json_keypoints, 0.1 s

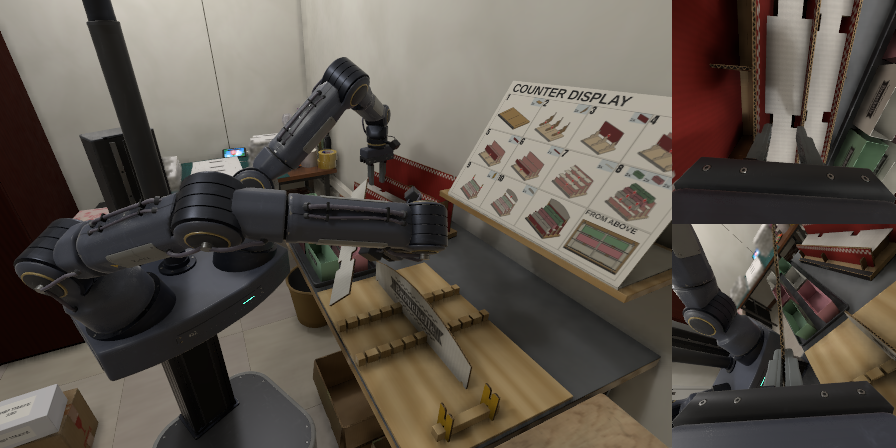R 363 227 209, -82 22 -52, 55 54 -64, 3. L 94 685 142, 1 0 -100, -31 -95 0, 35. Base. Camera 759 -250 585, -60 64 -47, 74 67 -4
{"right": {"points": [461.5, 200.5, 271.6, 356.3, 221.1, 216.4, 369.1, 233.6, 201.5]}, "left": {"points": [93.0, 685.1, 262.2, 85.9, 659.3, 142.1, 103.0, 711.1, 142.4]}, "base": [0.0, 0.0, 0.000]}

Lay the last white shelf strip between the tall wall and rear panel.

{"right": {"points": [439.3, 214.3, 262.2, 329.7, 238.7, 218.7, 339.7, 247.7, 203.3]}, "left": {"points": [95.1, 673.0, 305.1, 83.6, 638.4, 185.2, 114.1, 703.2, 185.0]}, "base": [0.0, 0.1, 0.000]}
